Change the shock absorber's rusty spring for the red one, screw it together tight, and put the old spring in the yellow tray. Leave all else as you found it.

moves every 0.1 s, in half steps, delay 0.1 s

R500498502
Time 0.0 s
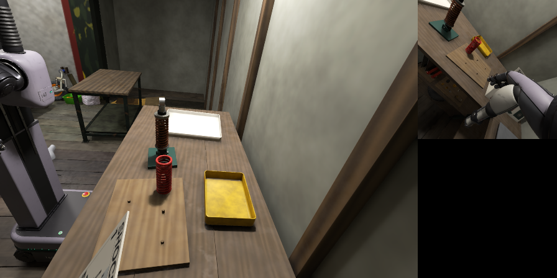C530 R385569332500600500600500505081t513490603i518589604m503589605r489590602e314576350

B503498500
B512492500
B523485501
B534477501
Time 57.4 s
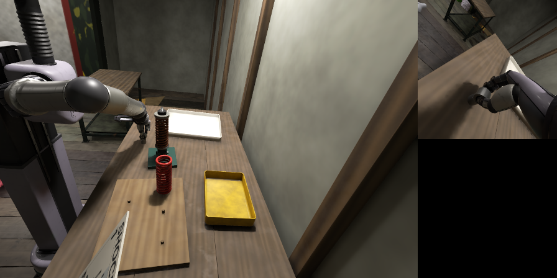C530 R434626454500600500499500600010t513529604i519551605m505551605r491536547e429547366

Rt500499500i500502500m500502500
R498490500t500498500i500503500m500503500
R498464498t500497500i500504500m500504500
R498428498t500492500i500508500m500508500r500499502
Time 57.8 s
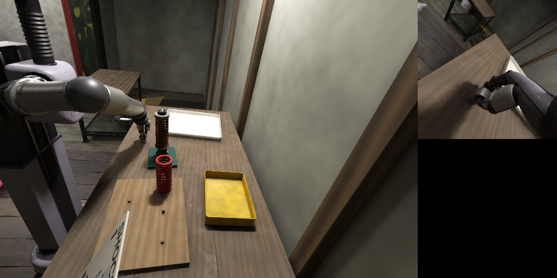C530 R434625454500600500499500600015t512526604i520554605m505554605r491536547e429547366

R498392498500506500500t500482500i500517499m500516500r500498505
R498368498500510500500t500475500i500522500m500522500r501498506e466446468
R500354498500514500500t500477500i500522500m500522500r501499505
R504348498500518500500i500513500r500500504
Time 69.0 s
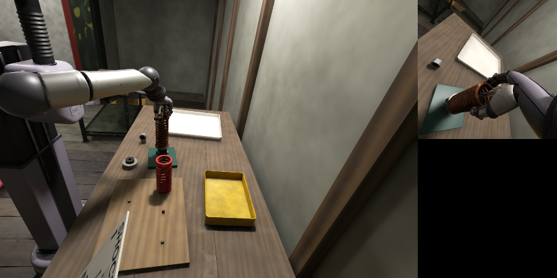C530 R463586425499600500536500593049t513507605i520569606m505569606r491534555e412541343

R498494502t500505500i499498500m500497499
R500486500t501521497i499494499m499494497r500500498
R500458500t503536493i498490498m499490496
R500424502t503536491i498485497m500485495r500500497
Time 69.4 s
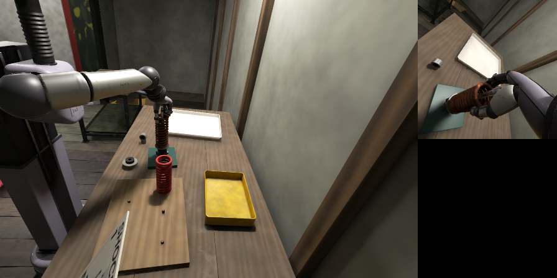C530 R463586425499600500536501593047t513508605i520568606m505568606r491534555e413542343

R498390504t503535490i498481496m500481494
R496366504i499480496m500480494r500500498
R496354502t502534490r500500498e493456521
R496350500t502535490i498481496r500500498
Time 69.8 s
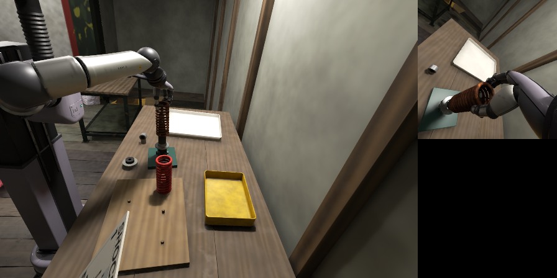C530 R463570425499600500537501593046t513509605i521568606m505568606r491534552e412537345

R496352500
R500356498500502500500r500501498
R519380487500512500500
R542412471500526500500
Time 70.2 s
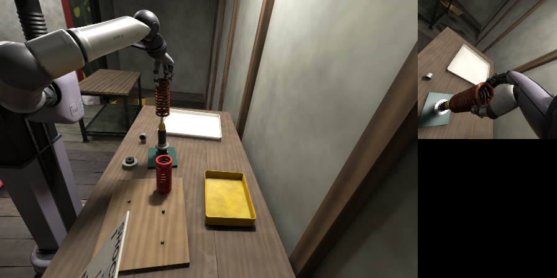C530 R463548424499600500537501593045t513509605i520567605m505567606r491534550e411530349

R569462453500540500500r500501498
R588506440500550498500e504506500
R596544435500554498500
R596564435500554498500
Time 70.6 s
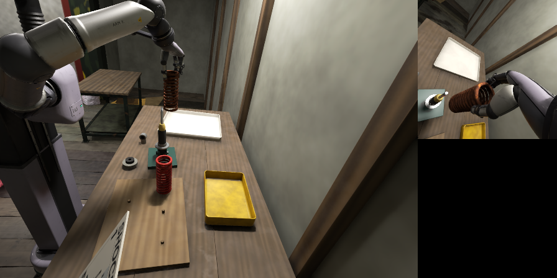C530 R474542417499600500555500583045t513509605i520567605m505567606r491535548e411526353

R592574437498554500500
R590580437498552500500
R590584437498552498500
R588588438500552498500
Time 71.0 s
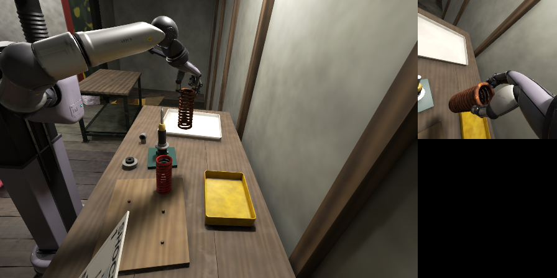C530 R489554407498600500577501564045t513509605i520567605m505567606r491535547e413530351

R588588438500552498500
R586586440500550498500e529530512
R588586440498550498500
R590586441498550498500
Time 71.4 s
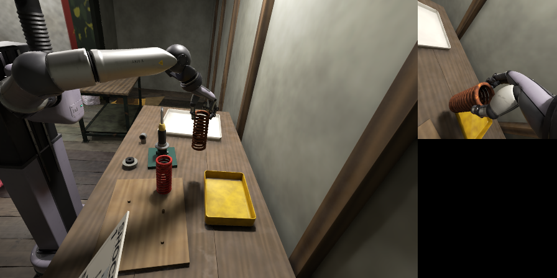C530 R503569397499600501591501540045t513509605i520567605m505567606r491535547e416533352

R592584439500550498500
R590576439500548498500
R580566444500542498500
R565554455498534498500
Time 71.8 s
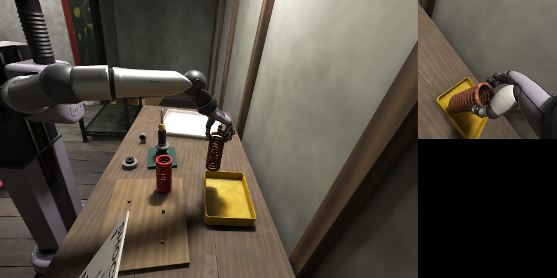C530 R518582387499600501599501515045t513509605i520567605m505567606r491535547e423539358

R542534471498522498500
hold
hold
hold
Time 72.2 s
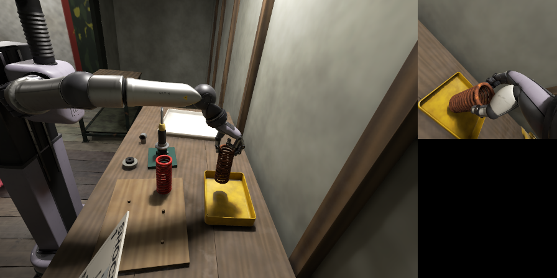C530 R525588382499600500600501503045t513509605i520567605m505567606r491535547e428544365

hold
hold
R498524502
R498552502
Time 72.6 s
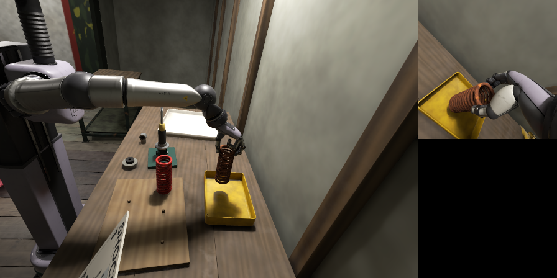C530 R525589382499600500600501503045t513509605i520567605m505567606r491535547e428544365

R498572502
R498570502
R496558502e503530492
R494544502
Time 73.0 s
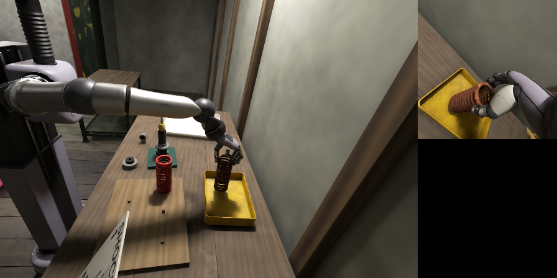C530 R525600382499600500600501503045t513509605i520567605m505567606r491535547e429547364

R494526504
hold
hold
hold
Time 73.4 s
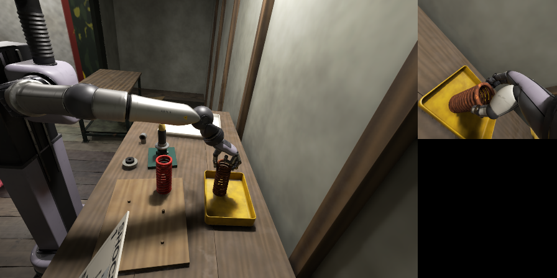C530 R525604382500600500600500503045t513509605i520567605m505567606r491535547e429550363

hold
R498502502t500519497i499491499m500490498
R498500502t501500500i500499500m500499500
R498496500t500499500i500502500m500501500
R498490500t500498500i500503500m500503500
R496466502t500497500i500504500m500504500
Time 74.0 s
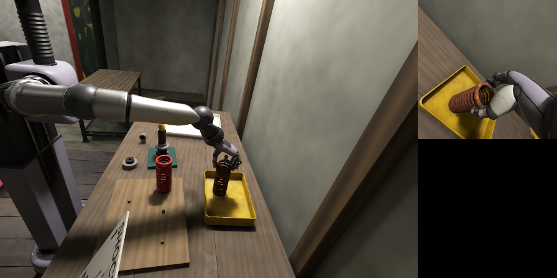C530 R525604382499600500600501503050t513507604i521569605m505569606r491535547e429551364

R494438502t500493500i500507500m500507500r500499502
R484414501500496500500t500489500i500512500m500512500r500499504
R472408498500490500500t500492500i499509500m500509500r500498505
R445428492500478500500t500496500r500499505
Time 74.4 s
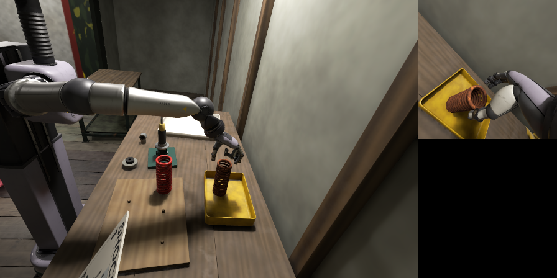C530 R524595382499600500600501504068t513498605i521579606m505579606r491534550e428547363

R421456490500466500500t500501500r500500504
R401480489500456500500t500501500
R393492490500452500500e427502399
R391500494500452500500r500500501
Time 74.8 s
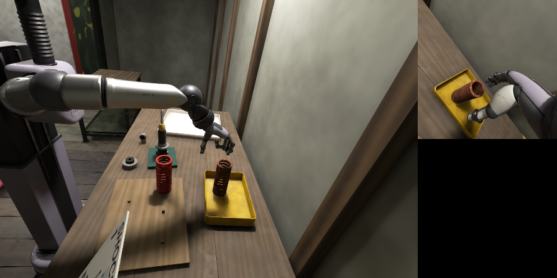C530 R513588380500600500598500521072t513497605i520581606m505581606r491534555e421542353

R391504496500452500500
R391504494500452502500
R389504494500450502500
R387502492500450502500
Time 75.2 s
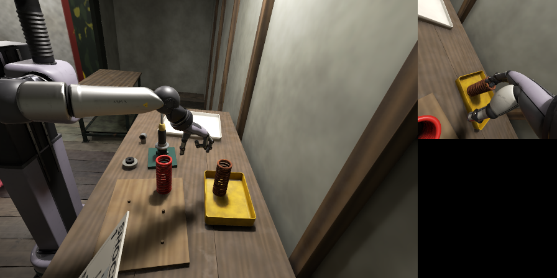C530 R496589379500600500589500545072t513497605i520581606m505581606r491534555e409544339

R389504492502450502500
R397502493502454500500
R409502494500460500500
R438500498500472500500
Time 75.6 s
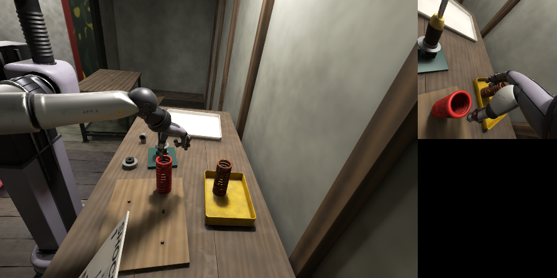C530 R480590377500600500575500566072t513497605i520581606m505581606r491534555e398549330

hold
R486500501
hold
hold
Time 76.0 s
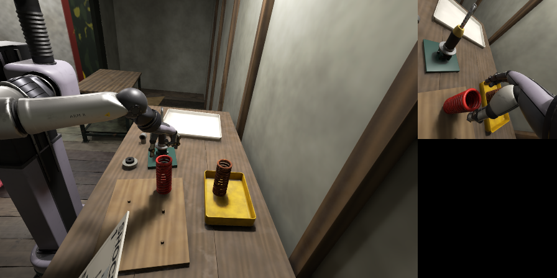C530 R474590377500600500568500573072t513497605i520581606m505581606r491534555e393551327

hold
R500526502
R502552502
R500568502e502524498
R500566500
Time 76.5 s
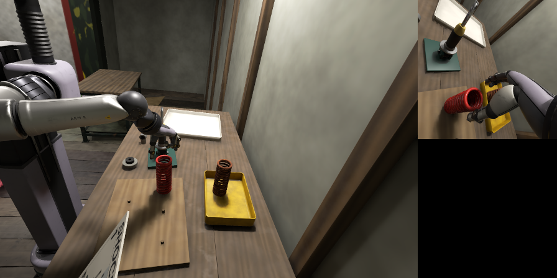C530 R474593377500600500568500573072t513497605i520581606m505581606r491534555e393552327

R498546502
hold
R498510502
hold
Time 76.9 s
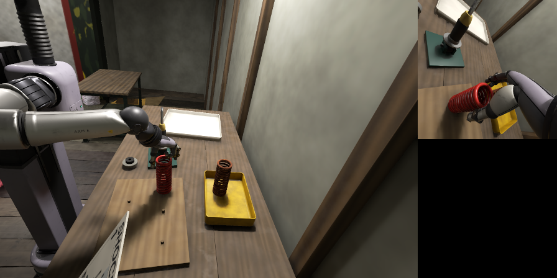C530 R474601377500600500568500573072t513497605i520581606m505581606r491534555e393555327

hold
hold
Rt500504500i500497500m501497500
R500500502t500511500i500489500m501489500
R500502502t500511500i500489500
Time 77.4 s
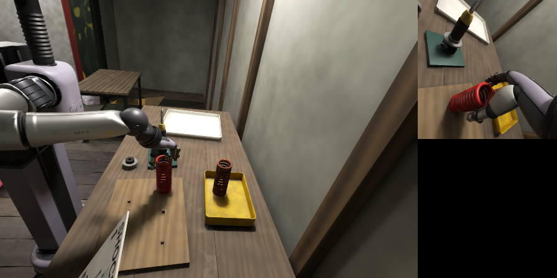C530 R474602377500600500568500573070t513498605i520581606m505581606r491534555e393555327

Rt500511500i500489500m500489500
Rt500510500i500489500m500488500
R498498500t500499500i500495500m500496500
R498494500t501512499m500495498r500500499
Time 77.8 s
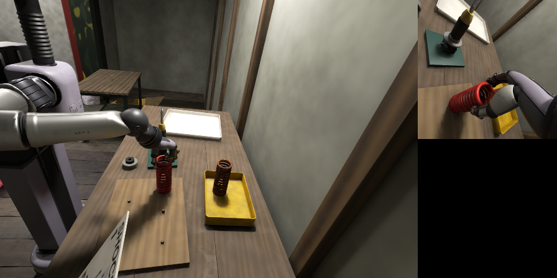C530 R474602377500600500568500573048t513508605i520569606m506569606r491534555e393555327

R496486500t502526495i499491498m499490496r500500497
R496460500t503536491i499486497m499485495
R496428502500500500500i498484497
R496400502t502535490i498480497m500481495r500500498
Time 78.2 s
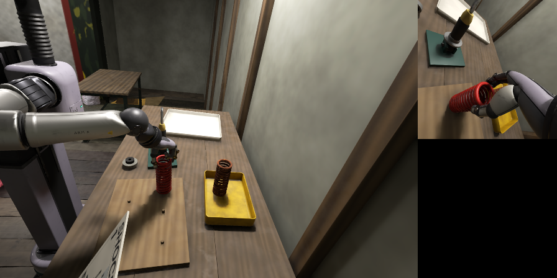C530 R474601376499600500568501573046t513510605i520569605m505569605r491534553e393555327

R498384502r500500498
R499380508500498500500r500500498
R497378518500496500500
R491384545500492500500i498481496r500501498
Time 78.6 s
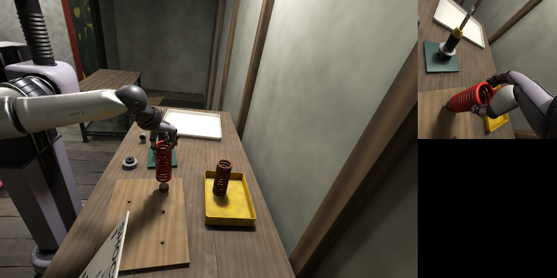C530 R474585376499600500568500573046t513510605i520568606m505568605r491534551e393551327

R485390571500486500500e530456526
R479400594500480500500
R476406606500478500500r500501498
R476408608500478500500
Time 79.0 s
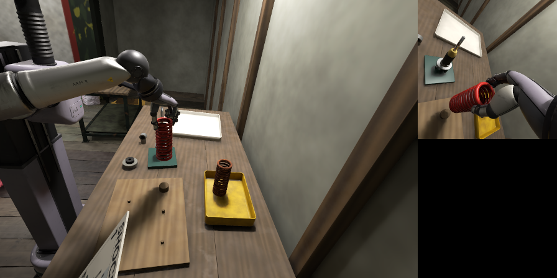C530 R472569385499600500563500577046t513510605i520568606m505568605r491535549e397544331

R476404606500478500500
R475404604500476500500
R476404606500476500500
R472410608500476500500
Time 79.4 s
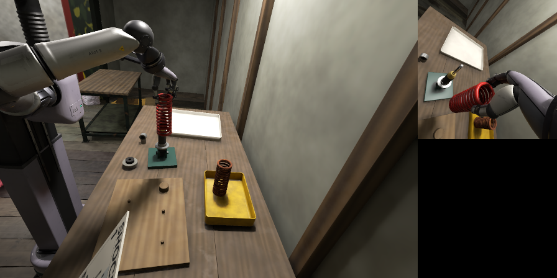C530 R469555401499600500554501584046t513510605i520568606m505568605r491536547e403535339

R468418611500476500500
R467436603500478500500e528464560
R470450588500480500500
R478470560
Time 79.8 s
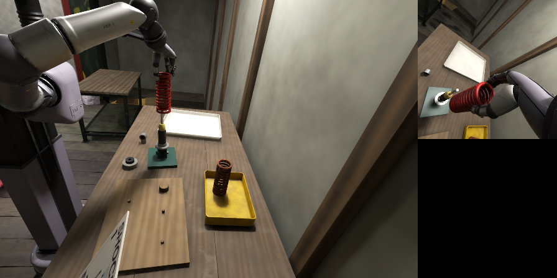C530 R465542417499600499542501591046t513510605i520568605m505568605r491536547e408526349

hold
hold
hold
hold
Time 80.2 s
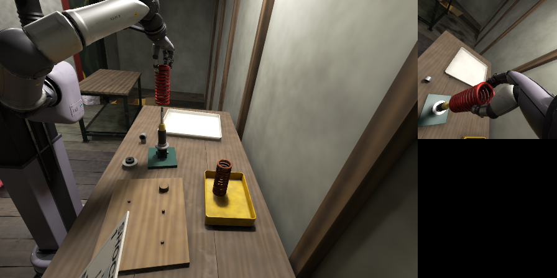C530 R463539425499600499537501593046t513510605i520568605m505568605r491536547e410524354

hold
hold
hold
R496496504
hold
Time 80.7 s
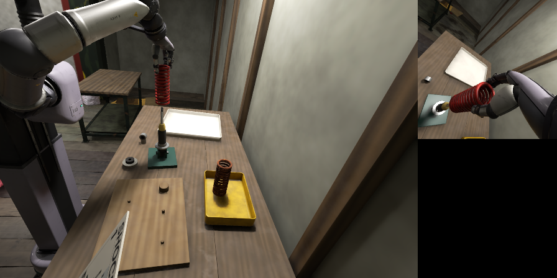C530 R463539425499600499537501593046t513510605i520568605m505568605r491536547e410524354

hold
R496530504
R496568504
R498606502
R498624500
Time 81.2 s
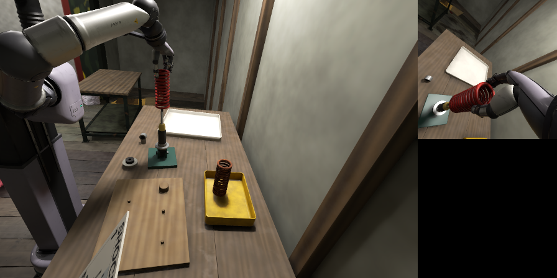C530 R463545425499600499537501593046t513510605i520568605m505568605r491536547e410525352

R496626500
R494620502e504546470
R494610504
R494604504
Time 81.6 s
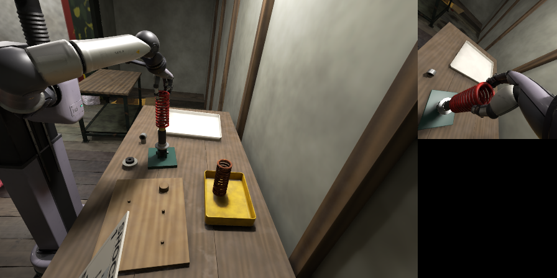C530 R463565425499600499537501593046t513510605i520568605m505568605r491536547e410532347

R494594502
R494586502
R494570502
R496554502
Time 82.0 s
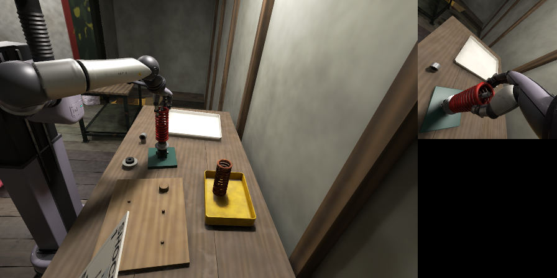C530 R462580425499600499537501593045t513510605i520568605m505568605r491536547e411537344

R496534502
hold
hold
hold
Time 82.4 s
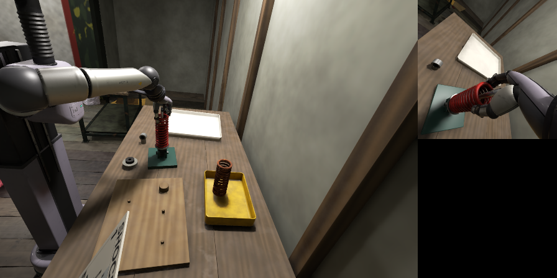C530 R462586425499600500537501593045t513510605i520568605m505568605r491536547e412539344

hold
R498500500t500519497i499490499m500491498
R500498500t501500500i500500501m500499500
R500496500t500499500i500502500m500501500
R500488500t500498500i500502500m500502500
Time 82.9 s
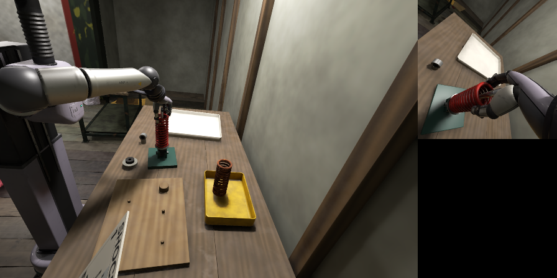C530 R462586425499600500537501593048t513508605i520569606m505569606r491536547e412539344

R498462502t500497500i500503500m500503500
R498432502t500492500i500507500m500507500r500499502e496486502
R496404502t500487499i499514499m500516499r500499504
R490392501500496498500t500490499i500511499m500511499r500499504
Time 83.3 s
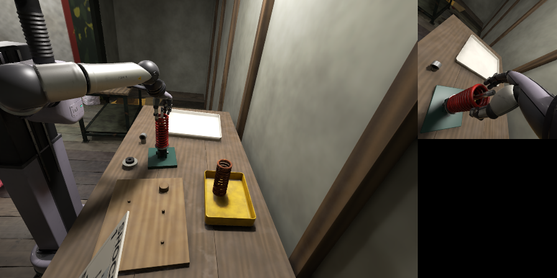C530 R462580425499600500537501593060t513503605i520575606m505575606r491535548e411538344

R467404488500486498500t500495500i500505500m500505500r500499505
R442428472500474500500t500499500r500499504
R421460458500464500500i500499500m500499500
R408488452500456500500r500500502
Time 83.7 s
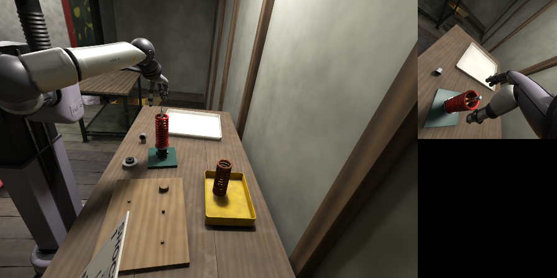C530 R457566422500600499530501596075t513495604i520583606m505583606r491534554e409535343

R402516451500454500500
R402542453500454502500
R413572458500460502500
R427598467500466502500
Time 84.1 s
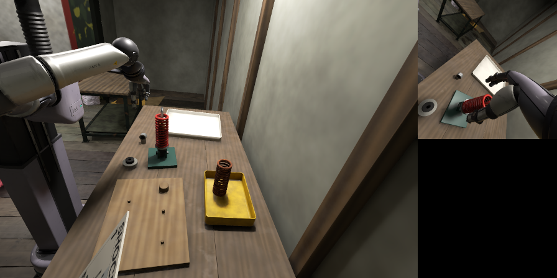C530 R443569415500600500506500600075t513496604i520583605m505583605r491534555e401540335

R448616476500474502500
R463624483500482500500e478558475
R475630488500488500500
R483632491500492500500
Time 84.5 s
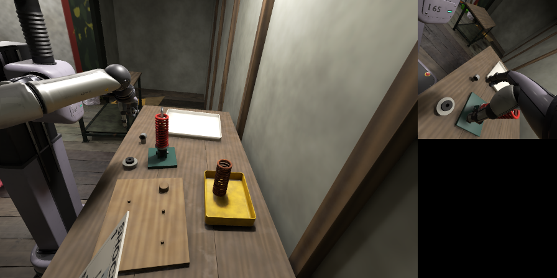C530 R435587410500600500492500600075t513496604i520583605m505583605r491534555e396549329

R490634495
R492630501
R494616502
R494594502
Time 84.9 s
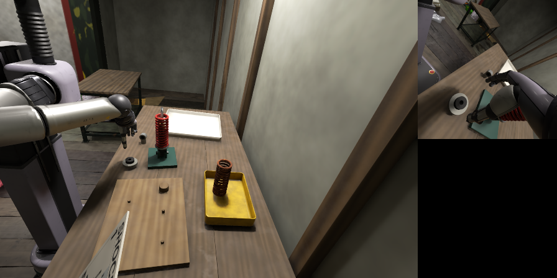C530 R433607409499600500490500599075t513496604i520583605m505583605r491534555e395556327

R496562502
hold
hold
hold
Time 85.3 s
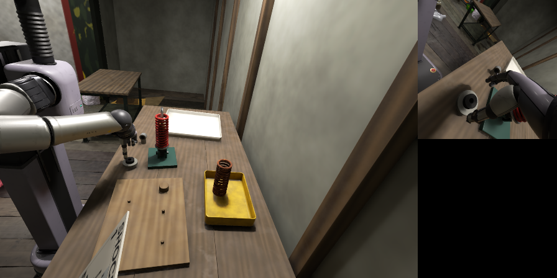C530 R433617410499600500490500599075t513496604i520583605m505583605r491534555e396558328

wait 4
R502500500
hold
hold
hold
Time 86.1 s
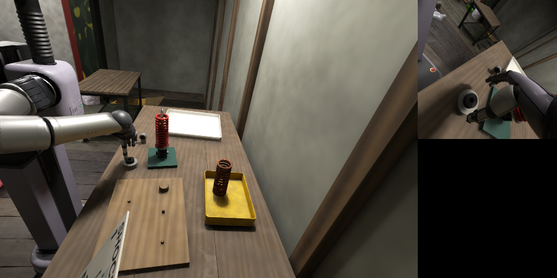C530 R433618409500600500489500599075t513496604i520583605m505583605r491534555e396558328

hold
R500528502
R500558502
R500576502e519522509
R502576500
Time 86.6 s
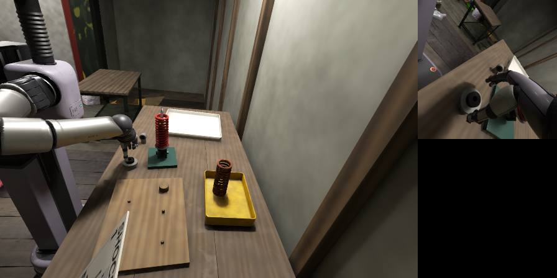C530 R433623409499600500490500599075t513496604i520583605m505583605r491534555e397559328

R500554500
hold
hold
hold
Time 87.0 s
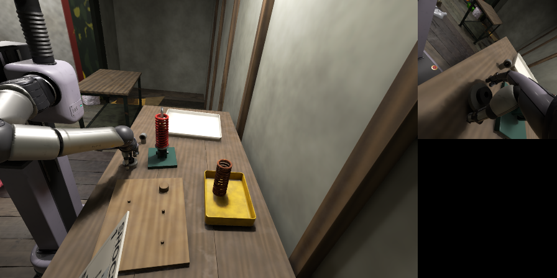C530 R433631409499600500490500599075t513496604i520583605m505583605r491534555e399562329

R500500502
hold
Rt500505500i500496500m500495500
R500500502t500513500i500488500m500488500
R500500500i500488500m500488500
R500502500t500512500i500488500m500488500
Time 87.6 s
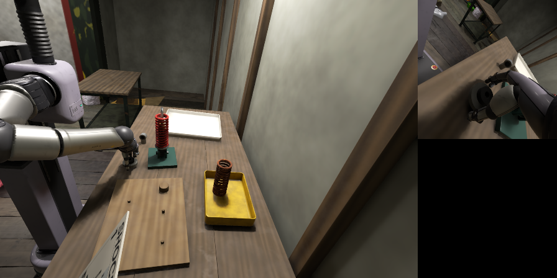C530 R433631409500600500490500599065t513501605i520578605m505578605r491534555e400562329

R498502500t500498500i500492500m500488500
Rt500506500i500498500m500498500
R498498500t501519499i499495500m500496499r500500498
R500494500t502531495i499493499m500494498
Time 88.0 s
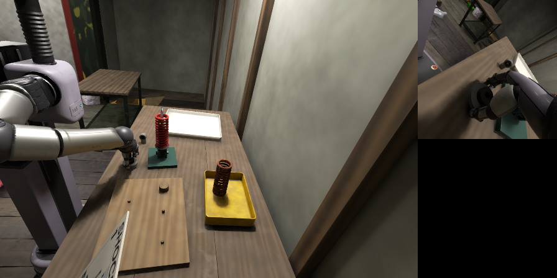C530 R433631409500600500490500599053t513503604i520569605m505568606r491534555e399562329

R500484502t502530495i499490499m500490498r500500497
R498456502i499486499m500486497
R498424502i499484498r500500498
R498392502498506500500r500500498
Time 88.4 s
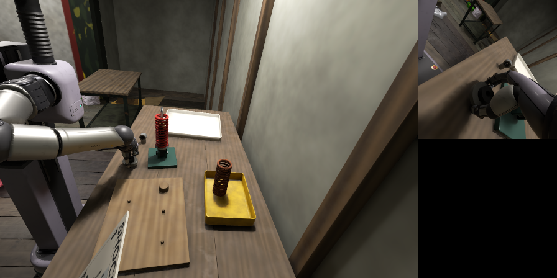C530 R433629409500600500490500599050t513509605i520572605m505572605r491534552e399561329

R500368502498512500500i498485498r500500498
R502354502500516500500
R504348504500518500500i498486499r500501498
R507348508500520500500e488470499
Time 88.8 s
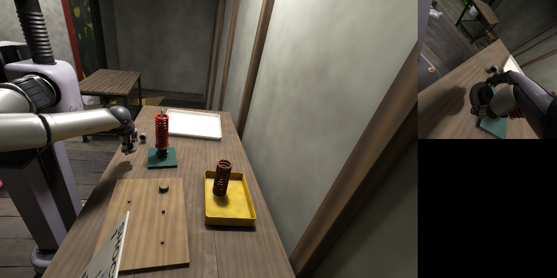C530 R434611409500600499494501600050t513508605i520571605m505571605r491534550e394557327

R511348511500522500500
R523352516500524502500r500501498
R536356524500528502500
R555368534500530500500
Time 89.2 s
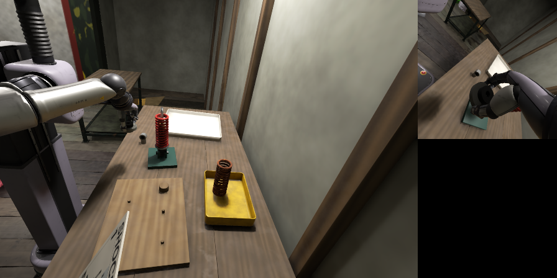C530 R435587410500600500506500600050t513509605i520571606m505571605r491535548e394551327

R573382545500532500500
R594410557500532500500
R609436566500532500500
R607464565500528500500
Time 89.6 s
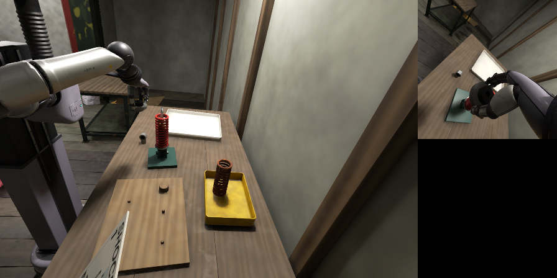C530 R446569415499600499522501597050t513509605i520571606m505571605r491536547e401540334

R594482555500524498500e555470564
R563494538
hold
hold
